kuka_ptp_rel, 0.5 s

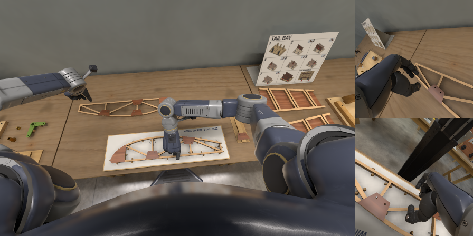R joints 14 53 -98 83 89 -92 -106, 255 -18 68, -1 -5 -100, -100 1 1, 30, tips 16 16 107, 16 78 108, 6 43 74, -10 40 66, -21 39 60. L joints 53 94 -126 81 -124 57 -75, 547 425 151, 0 0 -100, -58 -82 0, 18, tips 15 -30 124, 24 -64 125, 6 -64 125, -9 -40 66, -21 -39 59. Torso joints 737. Base. Head -6 63. Camera 97 -5 718, 45 -5 -89, -10 -100 0

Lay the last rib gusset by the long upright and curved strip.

R: PTP_REL {A1 23.47, A2 2.90, A3 -9.50, A4 8.47, A5 -2.48, A6 -2.98, A7 -11.81}
R: GRIP(30.2)
L: GRIP(18.6)
